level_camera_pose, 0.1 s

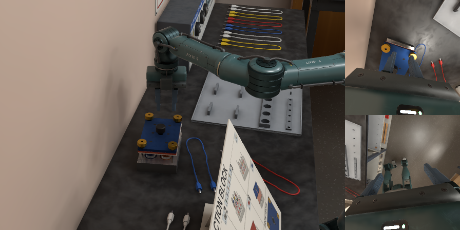R 780 562 1644, 0 100 0, 94 0 35, 110. L -6 762 1289, 0 100 0, 100 0 1, 33. Base. Camera 889, 1 52 85, 100 -2 0
R695640661500600500594500535110 L499690572500600500600500501033 B500500500

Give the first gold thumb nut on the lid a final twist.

L494691573500600500596500526034
